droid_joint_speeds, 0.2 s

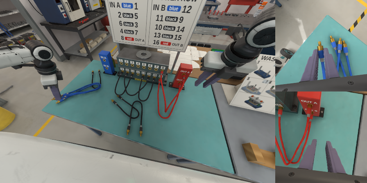R joints 89 51 -75 114 79 -97 67, 483 -228 1048, 29 -3 -96, -11 -99 0, 25. L joints 106 77 -116 101 83 -96 155, 357 506 938, -22 25 -94, 75 66 0, 15. Torso joints 400. Base. Head 10 52. Camera 144 13 1362, 61 11 -79, 17 -98 0

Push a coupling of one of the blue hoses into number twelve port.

[0.00, 0.00, 0.00, 0.00, 0.00, 0.00, 0.00, 0.81, 0.12, -0.26, 0.16, 0.03, 0.04, -0.26, -0.26, 1.00, 0.000, 0.000, 0.000, 0.00, 0.00, 0.00]
